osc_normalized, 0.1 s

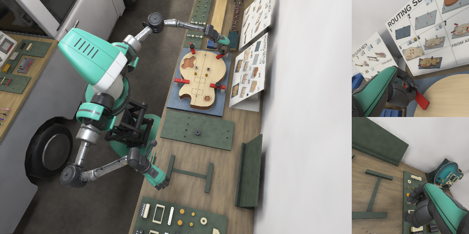R 452 -418 206, 0 1 -100, 91 -42 0, 28, tips 15 25 124, 21 68 125, 4 69 125, -12 69 122, -27 71 109. L 632 505 102, 2 0 -100, -91 -41 -2, 13, tips 15 -36 123, 24 -59 125, 7 -68 126, -10 -40 61, -21 -40 56. Base. Camera 649 -575 1303, -17 40 -90, 97 23 -8

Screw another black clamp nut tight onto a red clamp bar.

[0.000, 0.000, 0.000, 0.000, 0.000, 0.000, 0.41, 0.000, 0.000, 0.000, 0.000, 0.000, 0.000, 0.000, 0.000, 0.000, 0.000, 0.000, 0.000, 0.000, 0.000, 0.000, 0.000, 0.000, 0.000, 0.000, 0.000, 0.000, 0.77, 0.000, 0.009, 0.000, 0.008, -0.006, 0.001, 0.000, 0.000, 0.000, 0.001, -0.001, 0.010, 0.000, 0.000, 0.000, 0.000, 0.000, 0.000]
